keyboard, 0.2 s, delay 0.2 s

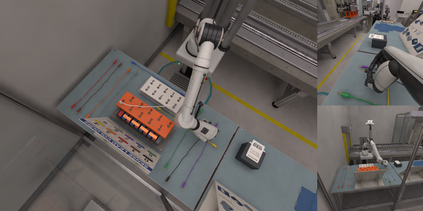R 378 1068 271, 34 86 38, 77 -2 -64, 0, tips 24 50 155, 26 78 157, 9 62 94, -14 58 84, -30 58 76. Base. Camera 1113, 5 94 35, 100 -5 0

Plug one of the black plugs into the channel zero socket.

> a14 r59 s10 k13 q5 j3 thumb 0 1 0 index 0 -1 -1 middle 0 0 -1 ring 0 0 -1 little 0 1 -1
